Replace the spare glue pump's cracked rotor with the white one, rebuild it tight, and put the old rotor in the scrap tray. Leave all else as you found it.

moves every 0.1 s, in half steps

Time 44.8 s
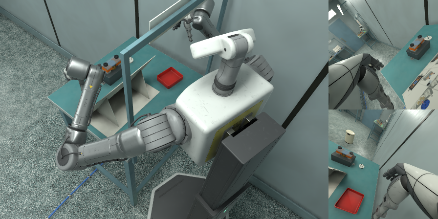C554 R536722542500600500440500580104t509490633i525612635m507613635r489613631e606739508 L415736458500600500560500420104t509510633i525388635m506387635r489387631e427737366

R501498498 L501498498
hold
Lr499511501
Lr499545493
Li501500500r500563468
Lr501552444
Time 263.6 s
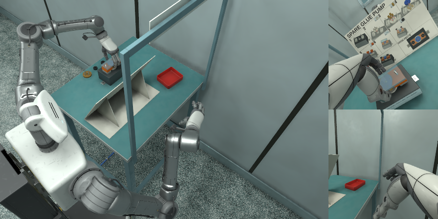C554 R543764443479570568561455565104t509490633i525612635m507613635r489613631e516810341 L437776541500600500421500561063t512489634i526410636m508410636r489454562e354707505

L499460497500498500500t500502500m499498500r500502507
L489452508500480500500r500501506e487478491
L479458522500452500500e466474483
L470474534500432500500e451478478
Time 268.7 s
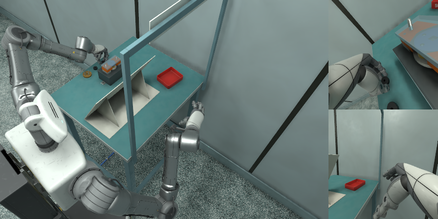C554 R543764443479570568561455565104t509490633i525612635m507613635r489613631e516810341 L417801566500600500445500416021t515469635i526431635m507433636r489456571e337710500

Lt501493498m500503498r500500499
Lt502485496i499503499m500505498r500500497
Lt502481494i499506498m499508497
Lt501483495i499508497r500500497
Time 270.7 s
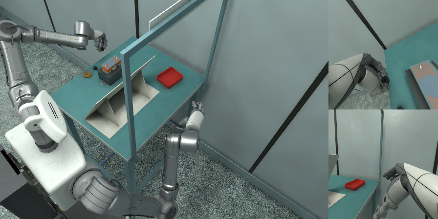C554 R542764443479570568561455565104t509490633i525612635m507613635r489613631e516810341 L420773564501600500461500408018t516466634i526431635m506434635r489453560e334699496

L542468473499422502500t500484495
L543478471499420502500t500484495
L543482471501418503500t500484495
L542482473501418503500t500484495e614476521
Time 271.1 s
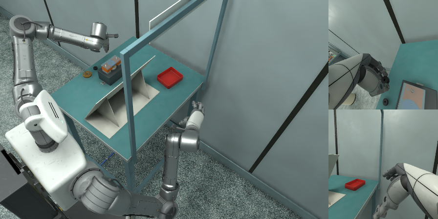C554 R543764443479570568561455565104t509490633i525612635m507613635r489613631e516810341 L429767559501600500526500403018t516466634i526431635m506433636r489453560e350695500

L540482472501418503500t500484495e621478516
L541482470501418503500t500484495e621486512
L541484470499418502500t500484495e620492506
L542488473499418502500t500484495e623498501
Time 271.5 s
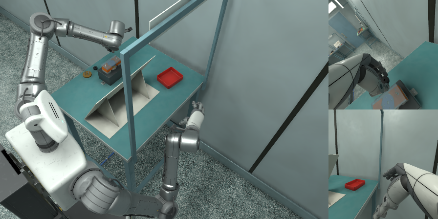C554 R543764443479570568561455565104t509490633i525612635m507613635r489613631e516810341 L436764554501600500571499429018t516466634i526431635m506433636r489453560e373691502

L539500474498426504500t500484495
L533520477498436504500t500484495
L520526484501456503500t500484495
Lt500484495
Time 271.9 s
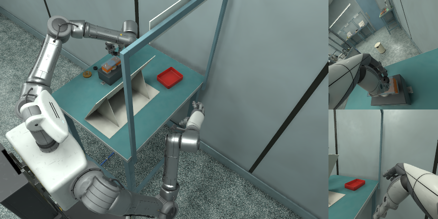C554 R543764443479570568561455565104t509490633i525612635m507613635r489613631e516810341 L443767550500600500595500468018t516466634i526431635m506433636r489453560e390694501

L500502496500496500500t500484495
L497498496t500487496i498507498m500507497
Lt499490497i498506498m500505497
Lt499489497
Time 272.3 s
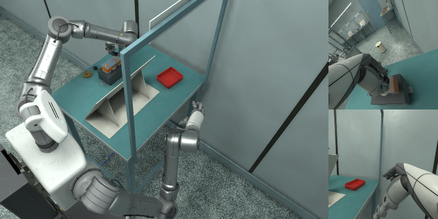C554 R543764442479570568561455565104t509490633i525612635m507613635r489613631e516810341 L443767549500600500595500470018t516467634i525431635m506433635r489453560e391694501

Lt499489497m500505498
Lt499489497
Lt499489497
Lt499489497
Lt499489497
L498498499t499489497
Lt499489497
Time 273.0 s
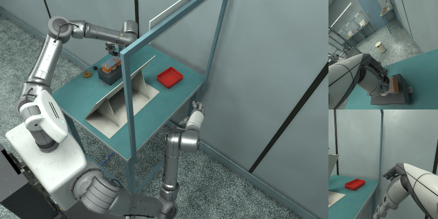C554 R543764443479570568561455565104t509490633i525612635m507613635r489613631e516810341 L443767549500600500595500470019t516467634i525431635m507433635r489453560e391694501

Lt499489497
Lt499489497
Lt499489497
Lt499489497
L500500496t498489497
L500504496t498489497
L502508496t498489497
L501508498t498489497
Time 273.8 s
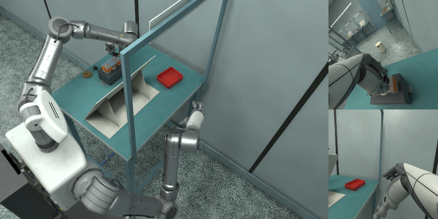C554 R543764443479570568561455565104t509490633i525612635m507613635r489613631e516810341 L443769549500600500595500470019t516467634i525431635m507433635r489453560e392695502

L499508497t498489497
L497510496t498489497
L497510496t498489497
Lt498489497
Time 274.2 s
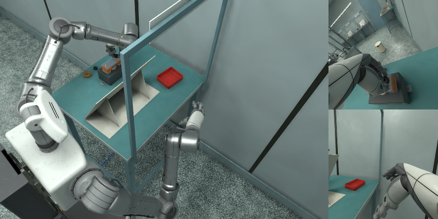C554 R543764443479570568561455565104t509490633i525612635m507613635r489613631e516810341 L443771549500600500595500470019t516467634i525431635m507433635r489453560e392696502

L499500497t498489497
L499498497t498489497
Lt498489497
Lt498489497
Lt498489497
L499498497500504500500t498489497
L499498497500534500500t497489497
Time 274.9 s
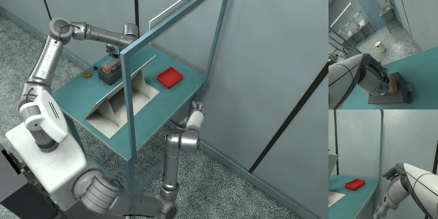C554 R543764443479570568561455565104t509490633i525612635m507613635r489613631e516810341 L443771549500600500595500469019t516467634i525431635m507433635r489453560e392696502

L499498497500566500500t497489497e453488502
L499498497501584498500t498487496
L499498497501588498500t498485496i499508498m500506498
L499498497501588498500t498484495m500507497e423496499
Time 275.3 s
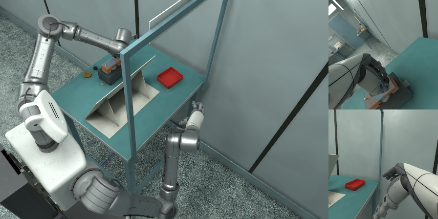C554 R543764442479570568561455565104t509490633i525612635m507613635r489613631e516810341 L443771549499600500564500423018t516466634i525431635m507433635r489453560e378694503

L499498497500588500500t498484495i499509497
L499498497498588499500t498484495m500508497
L499498497499584497500t497485495e421510495
L499498497499556497500t497485495
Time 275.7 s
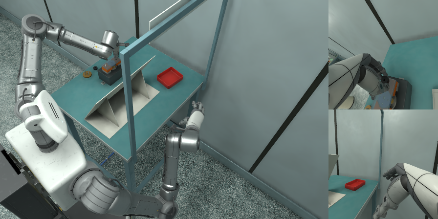C554 R543764443479570568561455565104t509490633i525612635m507613635r489613631e516810341 L443771549499600500505500400018t516466634i525431635m507433635r489453560e361694502

Lt497484495i499508498
Lt497485495
L502496496501500498500t497485495
Lt497485495
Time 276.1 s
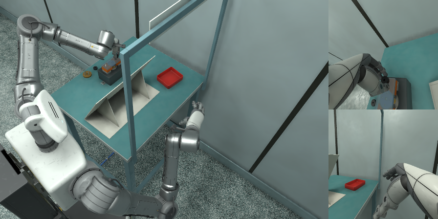C554 R543764443479570568561455565104t509490633i525612635m507613635r489613631e515810341 L443771549499600500496500400018t516466634i526431635m507433635r489453560e358695502

Lt497485495
Lt498488497i499507498m500506498
L501498498t499495499i500503499m500502499
L501498498500498500500t500501500i500499500m500499500
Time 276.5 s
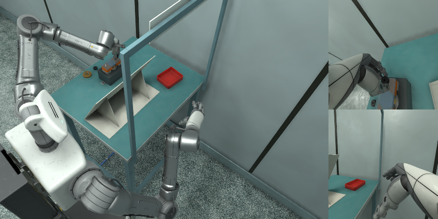C554 R543764443479570568561455565104t509490633i525612635m507613635r489613631e515810341 L443771549500600500496500400019t516467634i526431635m507433635r489453560e358695502

hold
L498498495500500500500i500499500m500499500
L480498482t500501500i500499500m500499500
L464496466t500502500i500497500m500498500
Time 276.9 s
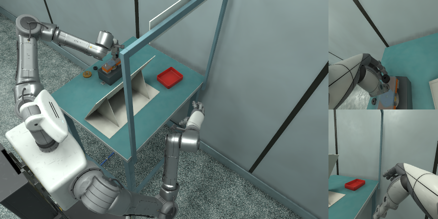C554 R543764443479570568561455565104t509490633i525612635m507613635r489613631e515810341 L441771547500600500496500400025t516468634i527423636m507430636r489453560e356695501

L481496469t499506500i499496499m500492499r500501503
L510498478t499507500i497502499r500501505
L535498485i497507498m500495500r500501506
L545498488i499511498r500501506
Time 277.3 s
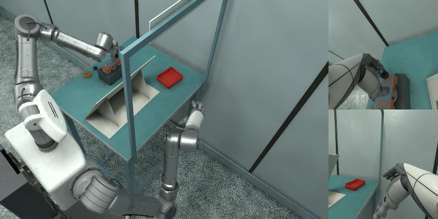C554 R542764443479570568561455565104t509490633i525612635m507613635r489613631e515810341 L442771545499600500497500400043t514475634i525413636m506419636r489454566e356695501

L546498491i500513498r500501505
L545498493i500512499m501508499r500502504e545498506
L527500508i500504500m502512498e532498504
L504498530i501499501m501512497e514502503
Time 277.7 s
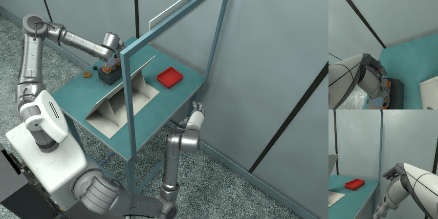C554 R543764442479570568561455565104t509490633i525612635m507613635r489613631e516810341 L450771546499600500496500400035t514475634i525426634m507423635r489456571e364694502

L487496541r500500501
L477498538i500498501m500499500
L467498523
L455498507m499497501
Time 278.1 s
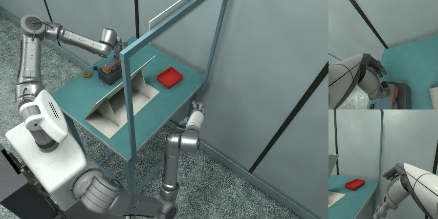C554 R543764442479570568561455565104t509490633i525612635m507613635r489613631e515810341 L445771553500600500496500400040t513480634i525423636m507424635r489456571e361695502

L448498490
L453500474t501494500
L474500461
L496498457t500499500
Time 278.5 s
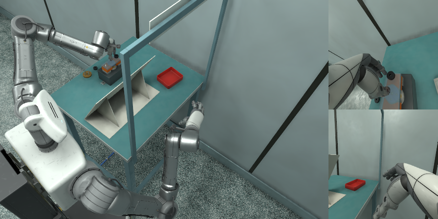C554 R542764443479570568561455565104t509490633i525612635m507613635r489613631e516810341 L437771547500600500496500400036t514475634i525423636m506423635r489456572e352696501

L518498467e518492501
L531498481e534490505
L542498486i501504499
L548498488i502509499
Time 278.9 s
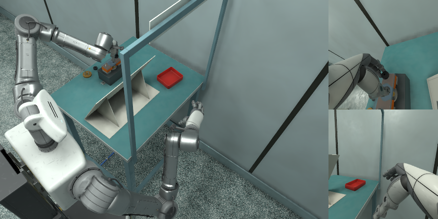C554 R542764443479570568561455565104t509490633i525612635m507613635r489613631e516810341 L442771545500600500497500400042t514475634i525414636m506420636r489456572e356694501

L547498489i501513498
L545498493i500512498
L527500508i500504499m502512498
L504498530i500498501m501512498
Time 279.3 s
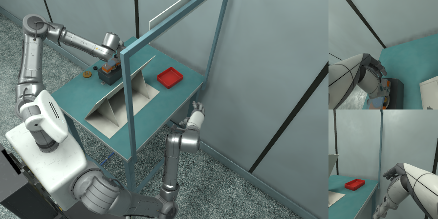C554 R543764442479570568561455565104t509490633i525612635m507613635r489613631e516810341 L450771546499600500496500400034t514475634i526427634m507423635r489456572e364694503

L487498541m500505499
L477498538m500499500
L466498525i500499500e481502497
L457498508e467498493
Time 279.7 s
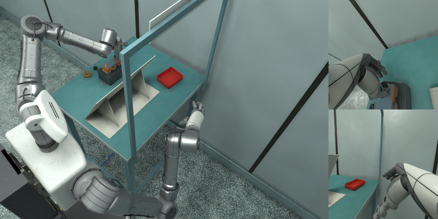C554 R543764442479570568561455565104t509490633i525612635m507613635r489613631e516810341 L445771553500600500496500400041t513481635i526424635m507424635r489456572e361695502

L448498490
L454500472t501493499m500499500
L473500462
L496498457t500499500
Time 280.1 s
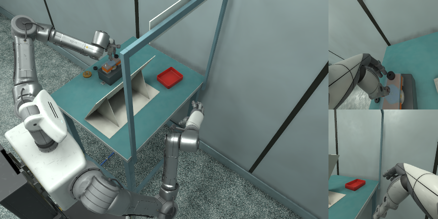C554 R542764443479570568561455565104t509490633i525612635m507613635r489613631e516810341 L437772547500600500496500400035t514474634i526423635m507423635r489456572e352695501

L518498467t500501500
L531498481
L542498486
L548498488i501509499
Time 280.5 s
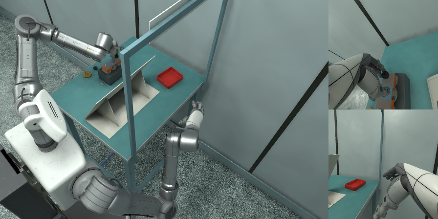C554 R542764443479570568561455565104t509490633i525612635m507613635r489613631e516810341 L441772545500600500497500400042t514476634i526413636m507422635r489456572e356695501

L547496489i500513498e549494506
L545496493i499512498m501507499
L527498508i499504499m501512498
L504498530i500498501m500512498
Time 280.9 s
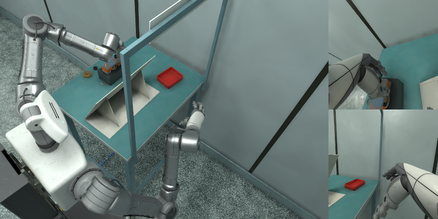C554 R543764442479570568561455565104t509490633i525612635m507613635r489613631e516810341 L450772546499600500496500400034t514476634i525427634m507423635r489456572e364694502

L487498541m500504499
L479498539i500497501m500499500
L467498523m500497501
L456498505
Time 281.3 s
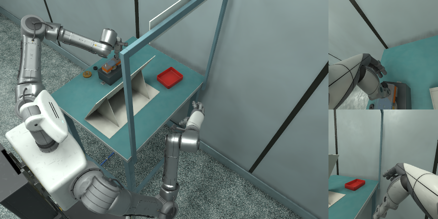C554 R543764442479570568561455565104t509490633i525612635m507613635r489613631e516810341 L445771552500600500496500400041t513480634i525423635m507424635r489456572e361696503

L448498490
L454500475t501494500e462496490
L474500461e477492492
L495498456t500499500
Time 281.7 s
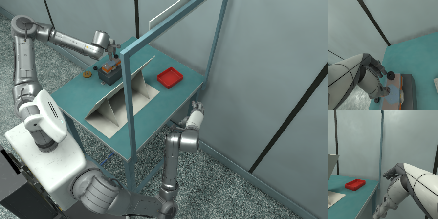C554 R542764443479570568561455565104t509490633i525612635m507613635r489613631e516810341 L437772548500600500496500400036t514475634i525423635m507423635r489456572e352695501

L517498466
L531498481
L543498487i501505499
L550498488i501509499
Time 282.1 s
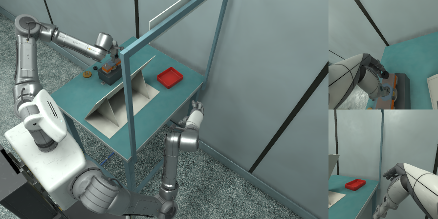C554 R542764443479570568561455565104t509490633i525612635m507613635r489613631e515810341 L441772545500600500497500400041t514475634i525413636m507423636r489456572e356695501

L547498489i501514499
L543498492i500513498
L527498508i500504499m501512497
L506498531i500498500m500512497
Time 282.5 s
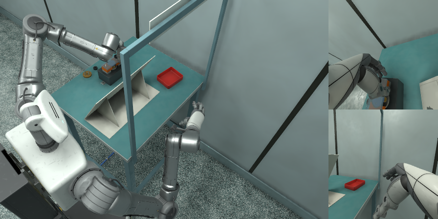C554 R543764442479570568561455565104t509490633i525612635m507613635r489613631e516810341 L450772546499600500496500400034t514475634i526427634m507423635r489456572e363695503

L487498541i500496501m500505499e502504501
L477500538i500497501m500499501e494502499
L466498525m500497501
L457496508
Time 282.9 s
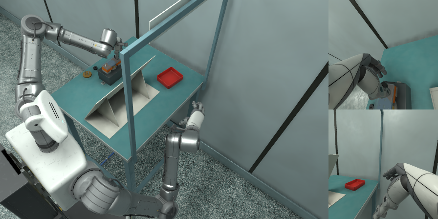C554 R543764443479570568561455565104t509490633i525612635m507613635r489613631e516810341 L446772552500600500496500400039t514479634i526423636m507424635r489456572e361695502

L448498490
L453498474t501493499
L471498477
Lt500499500
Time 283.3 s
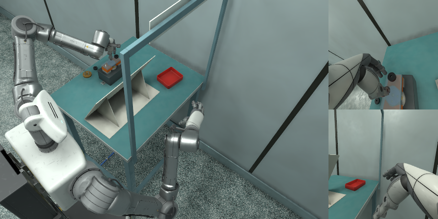C554 R542764443479570568561455565104t509490633i525612635m507613635r489613631e516810341 L437772550500600500496500400035t514475634i526423636m507423635r489456572e352696501

Lt500501500
hold
hold
hold
L501498478
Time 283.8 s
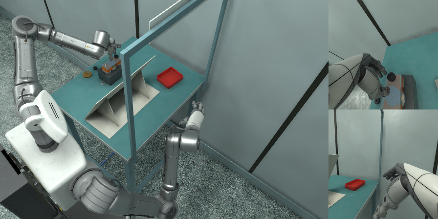C554 R543764443479570568561455565104t509490633i525612635m507613635r489613631e516810341 L437772550500600500496500400036t514476634i526423636m507423635r489456572e352696501

L505498462
L517498468
L530498482e533494507
L543498487i500506499e544492508
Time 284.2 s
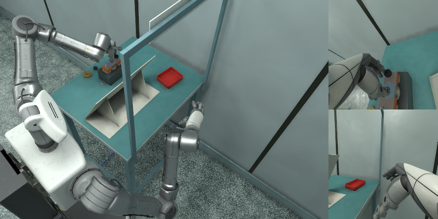C554 R542764443479570568561455565104t509490633i525612635m507613635r489613631e516810342 L439772545500600500497500400041t514476634i525415636m507423635r489456572e354695501

L550498488i501510498e548494508
L547498489i500514498
L543498492i499513498
L526498512i500503500m501513498
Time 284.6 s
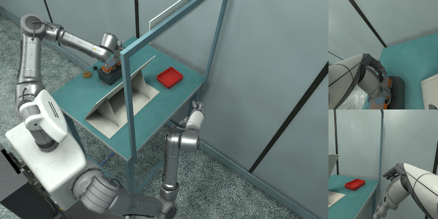C554 R543764443479570568561455565104t509490633i525612635m507613635r489613631e516810341 L449772544499600500497500400039t514476634i526426634m507415637r489456572e363694502

L503498531i500498501m500512498
L485498540i500496501m500503499
L475498537m500498500
L464498524i500498500
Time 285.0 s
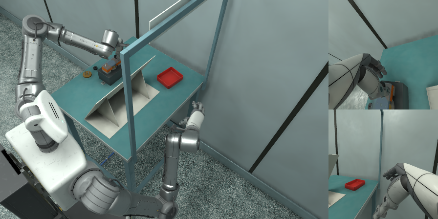C554 R543764443479570568561455565104t509490633i525612635m507613635r489613631e516810341 L447772552499600500496500400035t514476634i526424635m507425635r489456572e362696503

L456498505
L449498488e459498491
L455500473t501493500e462496490
L476498460t501497500e477494492
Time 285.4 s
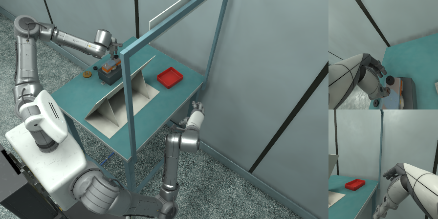C554 R543764443479570568561455565104t509490633i525612635m507613635r489613631e516810341 L438772550500600500496500400037t514476634i526423635m507423635r489456572e353695501

L497498455t500499500
L520498468t500501500
L533498482
L542498489i501505499
